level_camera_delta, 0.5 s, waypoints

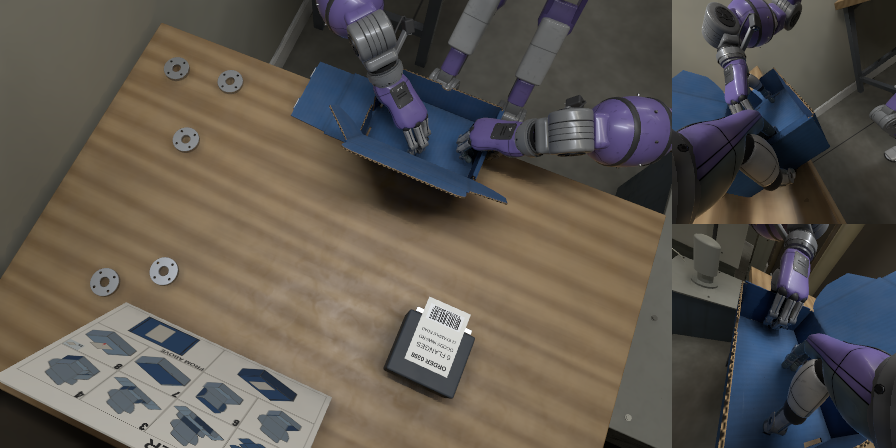R 136 975 504, 5 100 1, 57 -2 -82, 79, tips 15 -2 124, 21 89 126, 4 95 125, -13 94 122. L 282 969 446, 0 100 0, 91 0 -42, 19, tips 15 -31 124, 21 -64 125, 4 -66 125, -12 -65 122. Base. Camera 1792, -1 96 29, 100 1 0

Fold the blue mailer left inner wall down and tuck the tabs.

R500511501499500498487t500504500i500503500m500498501r500500500 L502501499500500500487t500494501i500509500m500509500r500508500 B500500500
